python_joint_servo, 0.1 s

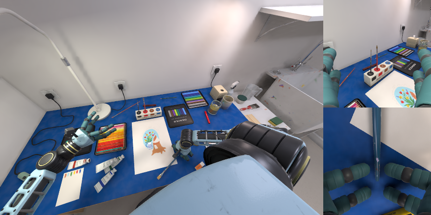R joints -22 57 -29 118 33 -67 32, 244 -286 -7, 0 1 -100, 99 17 0, 16, tips 19 -16 109, 19 16 109, -19 16 109, -19 -16 109. L joints 26 40 -46 94 142 -31 -8, 521 24 275, 38 -93 0, -93 -38 0, 112, tips 19 66 131, 19 -66 131, -19 -66 131, -19 66 131. Torso joints 763. Base. Head -34 49. Camera 117 -45 720, 54 -37 -75, -56 -83 0
right.servo_j([-0.386, 0.997, -0.500, 2.059, 0.580, -1.171, 0.567])
right.gripper.move(0.016)
right.move_thumb(0.019, -0.016, 0.109)
right.move_index(0.019, 0.016, 0.109)
right.move_middle(-0.019, 0.016, 0.109)
right.move_ring(-0.019, -0.016, 0.109)
left.servo_j([0.446, 0.693, -0.811, 1.644, 2.473, -0.541, -0.133])
left.gripper.move(0.112)
left.move_thumb(0.019, 0.066, 0.131)
left.move_index(0.019, -0.066, 0.131)
left.move_middle(-0.019, -0.066, 0.131)
left.move_ring(-0.019, 0.066, 0.131)
torso.move(0.763)
base.move(0.000, 0.000, 0.000)
head.move(-0.599, 0.852)

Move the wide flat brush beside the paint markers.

right.gripper.move(0.006)
right.move_thumb(0.019, -0.011, 0.109)
right.move_index(0.019, 0.011, 0.109)
right.move_middle(-0.019, 0.011, 0.109)
right.move_ring(-0.019, -0.011, 0.109)
